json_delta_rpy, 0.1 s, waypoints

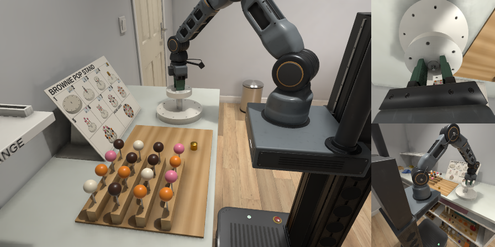R 471 -243 141, 1 0 -100, -39 92 0, 31. Base. Camera 295 760 539, 13 -85 -50, -99 -14 -1

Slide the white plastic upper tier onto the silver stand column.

{"arm": {"position": {"x": 0.0, "y": 0.1, "z": -0.6}, "rotation": {"roll": -0.3, "pitch": -0.4, "yaw": -0.3}, "grip": 0.38}, "base": {"forward": 0.2, "left": 0.0, "turn_left": 0.0}}
